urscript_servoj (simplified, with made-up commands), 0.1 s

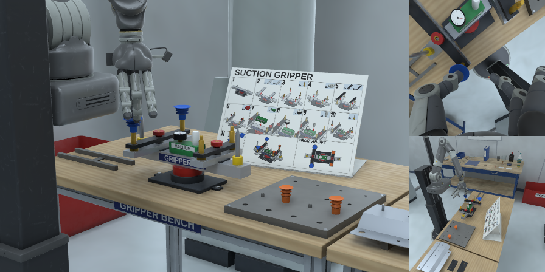R joints -81 30 -75 144 33 45 90, 356 52 208, -3 -6 -100, -67 -74 6, 58, tips 0 -42 176, 30 123 158, 0 39 178, -30 125 157. Torso joints 940. Base. Camera -924 -1084 555, 79 57 -24, 58 -81 -1
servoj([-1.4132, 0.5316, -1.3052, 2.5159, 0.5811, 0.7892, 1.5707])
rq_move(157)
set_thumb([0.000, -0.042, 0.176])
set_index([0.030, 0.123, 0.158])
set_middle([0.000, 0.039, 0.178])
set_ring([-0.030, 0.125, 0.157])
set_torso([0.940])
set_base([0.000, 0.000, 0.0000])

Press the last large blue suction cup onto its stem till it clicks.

servoj([-1.3598, 0.5449, -1.3405, 2.4738, 0.4855, 0.8481, 1.5491])
rq_move(172)
set_thumb([0.000, -0.037, 0.176])
set_index([0.030, 0.125, 0.157])
set_middle([0.000, 0.034, 0.178])
set_base([0.000, 0.000, 0.0002])
